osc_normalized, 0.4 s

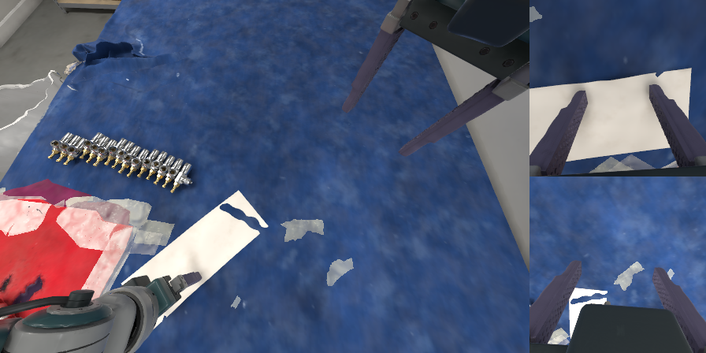R 344 53 1051, 0 0 -100, 0 -100 0, 80. L -46 90 835, -5 0 -100, -100 3 5, 69. Camera 136 42 1239, 24 27 -93, 75 -66 0

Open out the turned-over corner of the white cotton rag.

[0.000, 0.000, 0.000, 0.000, 0.000, 0.000, -1.00, -0.080, 0.001, 0.016, -0.004, -0.025, 0.001, -0.99]
